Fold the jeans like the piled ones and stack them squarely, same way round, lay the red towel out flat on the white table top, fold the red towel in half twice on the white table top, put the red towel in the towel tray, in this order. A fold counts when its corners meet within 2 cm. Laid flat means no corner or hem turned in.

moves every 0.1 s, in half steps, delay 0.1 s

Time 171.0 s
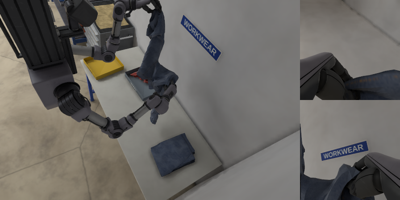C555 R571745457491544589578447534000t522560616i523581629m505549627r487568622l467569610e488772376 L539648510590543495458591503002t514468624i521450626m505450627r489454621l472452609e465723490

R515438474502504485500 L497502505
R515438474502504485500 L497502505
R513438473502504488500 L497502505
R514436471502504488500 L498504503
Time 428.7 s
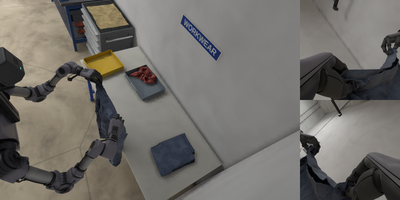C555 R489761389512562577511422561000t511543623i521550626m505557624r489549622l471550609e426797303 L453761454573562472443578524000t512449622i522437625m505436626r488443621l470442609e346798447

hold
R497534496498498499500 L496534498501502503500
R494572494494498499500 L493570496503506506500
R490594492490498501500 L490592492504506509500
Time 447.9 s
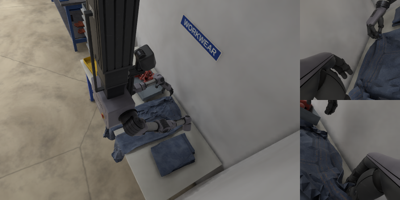C555 R648895470508597525533474591000t510544623i521550626m505558624r489549622l471550609e575814409 L604875534516599496406517530067t515494624i524412625m505412625r486412622l463412609e510826499

L479454500502510505500
L481456501502510505500
L488472500
hold
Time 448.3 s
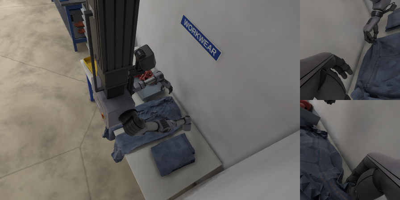C555 R648895470508597525533474591000t510544623i521550626m505558624r489549622l471550609e575814409 L600866534513599496408513537067t515494624i524412625m505412625r486412622l463412609e508827500

hold
hold
hold
hold
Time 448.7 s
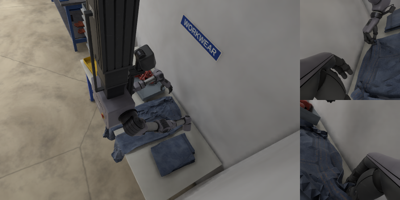C555 R648895470508597525533474591000t510544623i521550626m505558624r489549622l471550609e575814409 L600866534512599496408513537067t515494624i524412625m505412625r486412622l463412609e508827501

L498500499
L497500498
hold
hold
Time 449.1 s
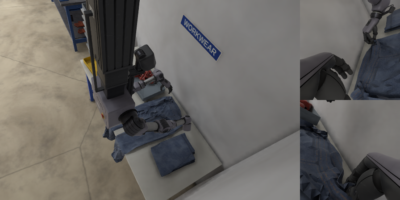C555 R648895470508597525533474591000t510544623i521550626m505558624r489549622l471550609e575814409 L599866534512599496408513537067t515494624i524412625m505412625r486412622l463412609e508828501

hold
hold
Re497508498
Re489524496 L500498500
Re480542491 Le502516501
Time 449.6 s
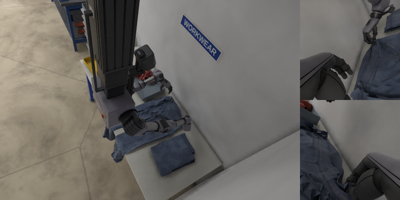C555 R648895470508597525533474591000t510544623i521550626m505558624r489549622l471550609e574814409 L599866534512599495408513537067t515494624i524412625m505412625r486412622l463412609e508828500

R502498501e475554491 Le502522501
Re475558491 Le503528502
Re478560490 Le505532503
Re482558492 Le505534503
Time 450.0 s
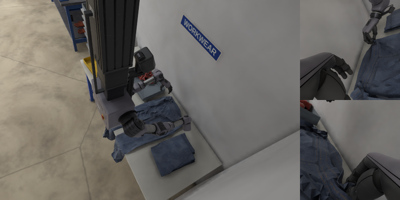C555 R648895470508597524533474591000t510544623i521550626m505558624r489549622l471550609e570824407 L599866534512599495408513537067t515494624i524412625m505412625r486412622l463412609e508832501

Re483556493 Le507534504
Re487548495 Le507530504
Re491542495 Le505528503
Re495534497 L501500498e505522503
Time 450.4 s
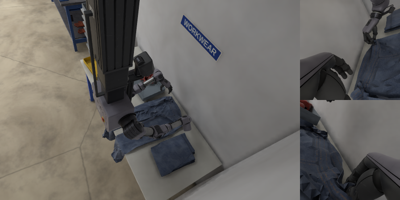C555 R648895470508597524533474591000t510544623i521550626m505558624r489549622l471550609e566836406 L599866534512599496408513537067t515494624i524412625m505412625r486412622l463412609e509839501

R500502500 L501502498
Re498514499 Le502510501
hold
hold
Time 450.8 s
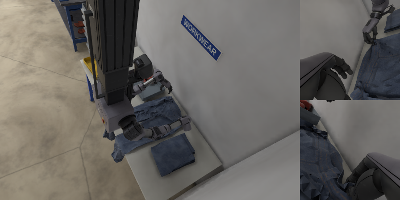C555 R648895470508597525533474591000t510544623i521550626m505558624r489549622l471550609e565841405 L599866534512599496408513537067t515494624i524412625m505412625r486412622l463412609e510843502

hold
L502500501
hold
R501500498 L498500499
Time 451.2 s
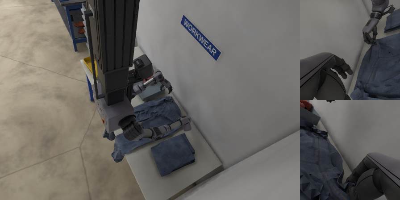C555 R648895470508597525533474591000t510544623i521550626m505558624r489549622l471550609e565841405 L599866534512599495408513537067t515494624i524412625m505412625r486412622l463412609e510843502

R496500495 L493500496 B502500500
R489500491 L488500493 B506500500
R483500490 L484500491 B510500500
R481500489 L483500490 B512500500
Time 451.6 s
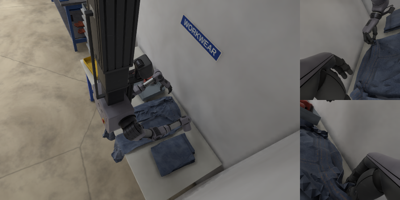C555 R648895469508597525533474591000t510544623i521550626m505558624r489549622l471550609e565843405 L598866534512599496408513537067t515494624i524412625m505412625r486412622l463412609e510844502

R481500489 L479500488 B513500500
R483500490 L481502489 B512500500
R486500492 L484502491 B509500500
R493500496 B505500500
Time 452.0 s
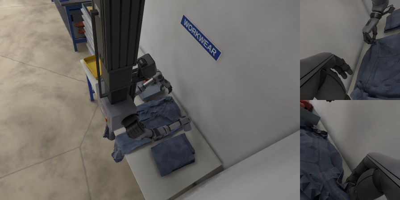C555 R648895470508597524533474591000t510544623i521550626m505558624r489549622l471550609e565847405 L599866534513599496408513537067t515494624i524412625m505412625r486412622l463412609e511847502

hold
L498500499
hold
hold
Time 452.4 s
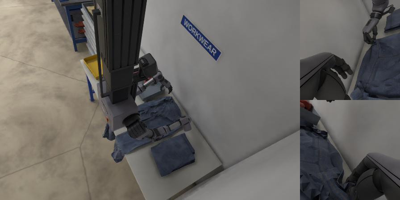C555 R648895470508597525533474591000t510544623i521550626m505558624r489549622l471550609e564847405 L599866534512599495408513537067t515494624i524412625m505412625r486412622l463412609e511848502

hold
hold
L513514498505510498500t500497500i500504500m500503500r500503500l501503500
L523528497511522497500t500495500i499506500m500505500r500505500l501504500
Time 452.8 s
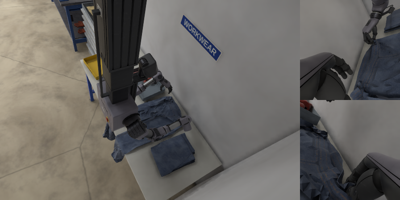C555 R648895470508597525533474591000t510544623i521550626m505558624r489549622l471550609e565847405 L599866534512599496408513537067t515494624i524412625m505412625r486412622l463412609e512847502

L531534494512528495500t500495500m500505500l501504500
L530534496512528495500t500495500i499505500m500505500r500505500l501504500
L530534496514526496500t500496500i500504500m500504500r500504500l501504500
L530534496514526496500t500496500m500501500
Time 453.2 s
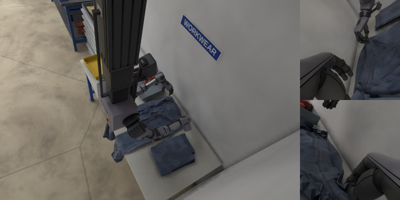C555 R648895470508597524533474591000t510544623i521550626m505558624r489549622l471550609e564847405 L604872533515599501417512554056t515489624i524418625m505417625r486417622l464417610e516845503

L530534496514526496500t500485498i499508499m500504499
L529532498514526496500t500499500i500501500m500501500
L527534497513526498500
L526534494511526497500
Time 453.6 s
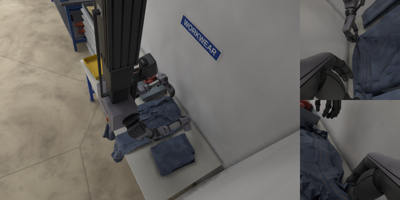C555 R648895470508597525533474591000t510544623i521550626m505558624r489549622l471550609e564847405 L611880533518598507429508570041t515479624i523424625m505421625r486420622l465420610e522840503

L528534495512526495500i500498500
L525532496512524495500i500499500
L515520497508516498500
L505506498
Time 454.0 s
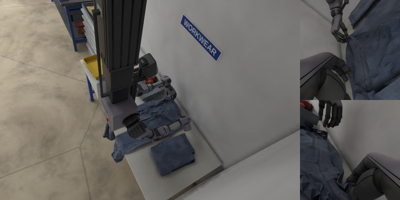C555 R648895470508597525533474591000t510544623i521550626m505558624r489549622l471550609e564847405 L616887532522597512443503582049t515485624i523421625m505421625r486420622l465420610e528834504

hold
hold
hold
L500516500
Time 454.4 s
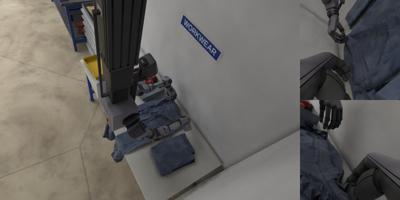C555 R648895470508597525533474591000t510544623i521550626m505558624r489549622l471550609e564847405 L617888532523597512445502584050t515485624i523421625m505421625r486420622l465420610e529833505

L500532500
L500540500
L502536501
L502522501
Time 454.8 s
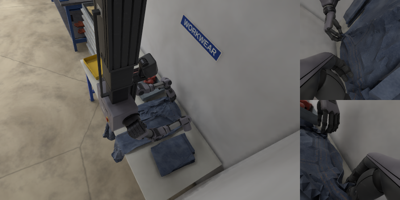C555 R648895470508597525533474591000t510544623i521550626m505558624r489549622l471550609e564847405 L617894532523597512445502584050t515485624i523421625m505421625r486420622l465420610e530832505

hold
hold
hold
L500502500
L500506500
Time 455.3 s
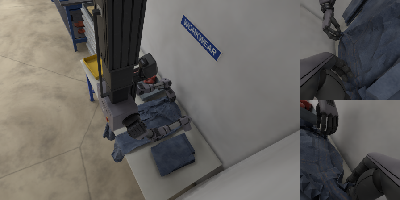C555 R648895470508597525533474591000t510544623i521550626m505558624r489549622l471550609e564847405 L617896532523597512445502584050t515485624i523421625m505421625r486420622l465420610e531831506

L500508500
L503510499
L503512499
L503510499
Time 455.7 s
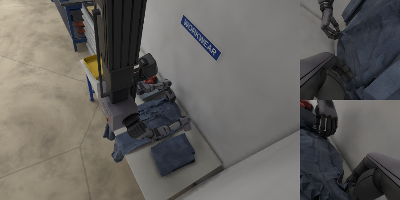C555 R648895470508597525533474591000t510544623i521550626m505558624r489549622l471550609e564847405 L617898532523597512445502584050t515485624i523421625m505421625r486420622l465420610e531830506

L500510500
hold
hold
hold
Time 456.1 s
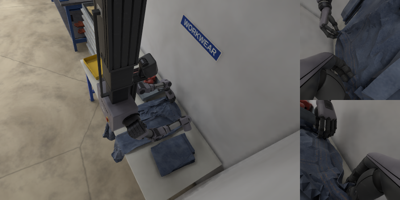C555 R648895470508597525533474591000t510544623i521550626m505558624r489549622l471550609e564847405 L617900532523597512445502584050t515485624i523421625m505421625r486420622l465420610e532829507

Lt500497500i500503500m500503500r500504500l500502500
Lt500495500i500505500m500505500r500505500l501504500
Lm500505500r500505500
Lt500496500i500505500m500505500r500505500l501504500
Lt500496500i500505500m500505500r500505500l501504500
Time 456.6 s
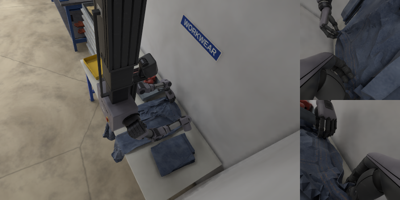C555 R648895470508597525533474591000t511544623i521550626m505558624r489549622l471550609e564847405 L617900532523597512445502584042t515482624i523425625m505425625r487424622l466424610e532829507

Lt500496500i500505500m500505500r500505500l501504500
Lt500496500i500505500m500505500r500505500l501504500
Lt500496500i500505500m500505500r500505500l501504500
Lt500495500i500505500m500505500r500505500l501504500
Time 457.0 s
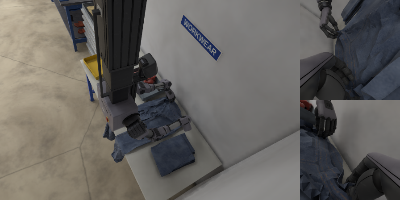C555 R648895470508597525533474591000t511544623i521550626m505558624r489549622l471550609e564847405 L617900532523597512445502584032t515478624i522431625m505431625r487431622l467429610e532829507

Lt500495500i500505500m500505500r500505500l501505500
Lt500495500i500505500m500505500r500505500l501505500
Lt500495500i500505500m500505500r500506500l501506500
Lt500495500i500505500m500505500r500505500l501506500
